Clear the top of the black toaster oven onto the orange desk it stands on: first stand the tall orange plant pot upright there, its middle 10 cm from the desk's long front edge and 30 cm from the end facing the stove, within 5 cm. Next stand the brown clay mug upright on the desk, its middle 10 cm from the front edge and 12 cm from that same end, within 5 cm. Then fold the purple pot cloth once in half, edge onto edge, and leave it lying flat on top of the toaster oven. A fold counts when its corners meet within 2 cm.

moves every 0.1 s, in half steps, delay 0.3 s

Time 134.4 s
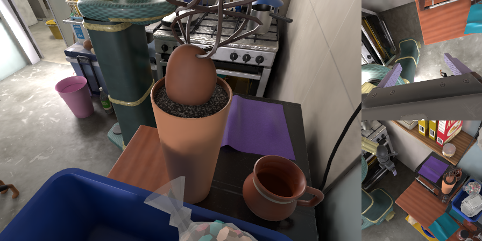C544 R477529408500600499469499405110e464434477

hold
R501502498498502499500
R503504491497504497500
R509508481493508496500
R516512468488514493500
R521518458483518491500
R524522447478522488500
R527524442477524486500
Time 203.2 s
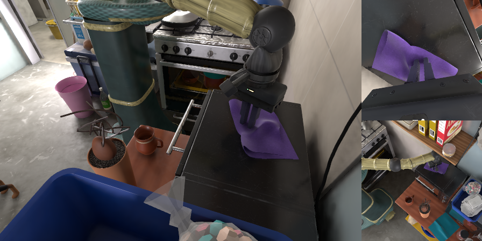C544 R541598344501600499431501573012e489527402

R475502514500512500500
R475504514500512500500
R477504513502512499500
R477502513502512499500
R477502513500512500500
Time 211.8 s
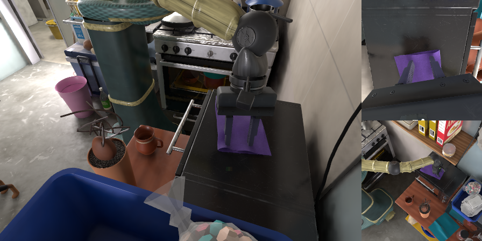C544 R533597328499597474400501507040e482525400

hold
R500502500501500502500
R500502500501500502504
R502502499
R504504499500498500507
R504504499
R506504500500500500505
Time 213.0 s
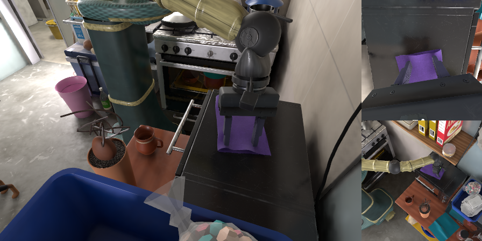C544 R534597328498597474400499506053e484526401

hold
R502504499
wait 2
R502498499
R502488499500500500503
R501474502
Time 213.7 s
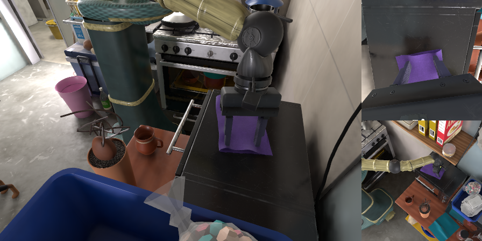C544 R535597328498597474400499506057e486527401

R500462508501500498514
R499458523502502493500
R498458542502502487517
R496460557502502485500
R496464564503502482514
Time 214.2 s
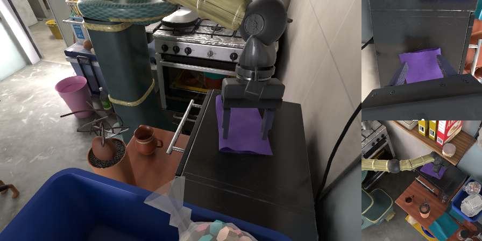C544 R535591329499597475400501507074e484523401

R499468561503502482500
R499470552504502484505
R499478540505502488500
R500486527504502493500
R500494515
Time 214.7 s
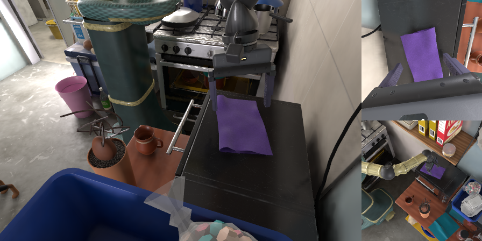C544 R535581344513596476402515509110e464509400

R501498504
R500498500499500498500
hold
hold
R500500508
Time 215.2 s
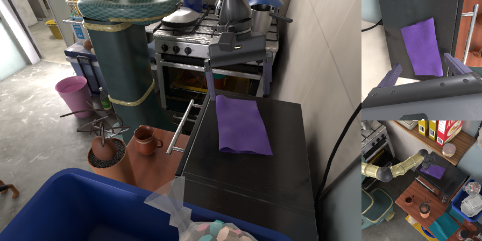C544 R535578349517596477403520510110e458506401

R500498521501498502500
R498494542501496502500
R498490563500494500500
R499488580500494500500
R498486590500494500500
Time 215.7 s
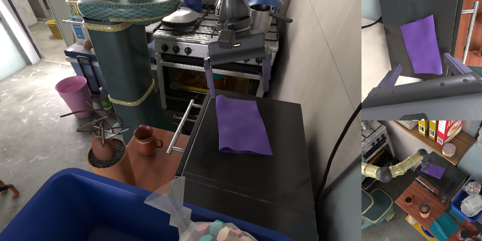C544 R535578352517596477402520509110e457505401

R499486594502492499500e477466515
R499486594502492499500e481470514
R499488594502492499500e489468514
R498488592501492502500e494466514
R498488584501494502500
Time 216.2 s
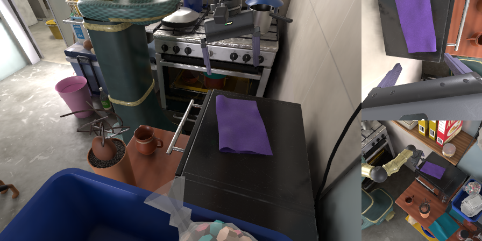C544 R535574375519596478402520503110e451495405

R498490571502494499500
R500492548502496499500
R500496529
hold
hold
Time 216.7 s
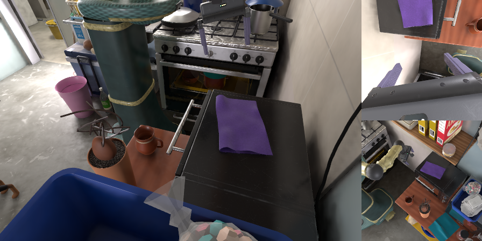C544 R534571398521596479402520497110e449486409

hold
hold
hold
hold
hold
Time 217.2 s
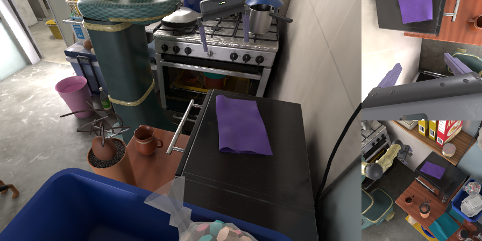C544 R535571400521596480402520497110e450485410

hold
hold
hold
hold
hold
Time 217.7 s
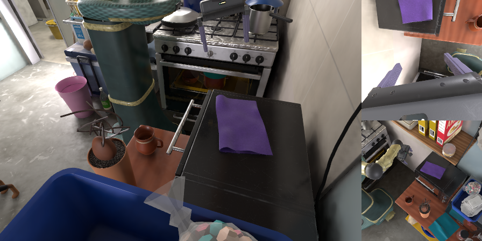C544 R535571400521596480402520497110e450485410

hold
